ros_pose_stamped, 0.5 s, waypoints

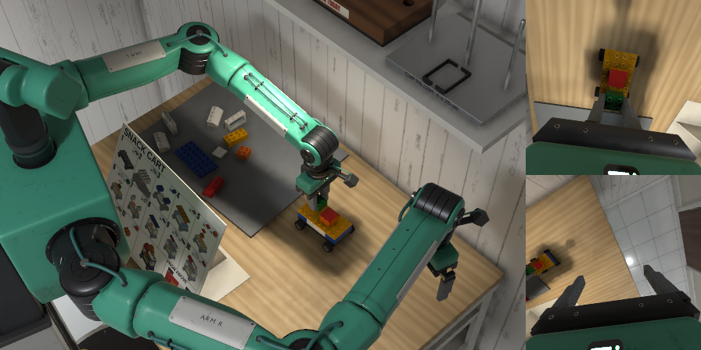R 655 -413 321, 0 0 -100, 0 -100 0, 110. L 626 -21 106, 0 1 -100, -95 -32 0, 31. Base. Camera 116 -1002 1580, 22 59 -78, 90 -42 -6
right_pose: {position: {x: 0.6547, y: -0.4134, z: 0.3207}, orientation: {x: -1.000, y: 0.000, z: 0.001, w: 0.000}}
right_gripper: {position: 0.1100}
left_pose: {position: {x: 0.6262, y: -0.0207, z: 0.1060}, orientation: {x: -0.813, y: 0.583, z: 0.004, w: 0.002}}
left_gripper: {position: 0.0306}
base: {forward: 0.0000, left: 0.0000, turn_left: 0.000}

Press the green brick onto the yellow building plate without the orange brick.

right_pose: {position: {x: 0.6548, y: -0.4131, z: 0.3207}, orientation: {x: -1.000, y: 0.000, z: 0.001, w: 0.000}}
left_pose: {position: {x: 0.6254, y: -0.0212, z: 0.0911}, orientation: {x: -0.812, y: 0.583, z: 0.003, w: 0.002}}
left_gripper: {position: 0.0000}
base: {forward: -0.0001, left: 0.0000, turn_left: 0.000}
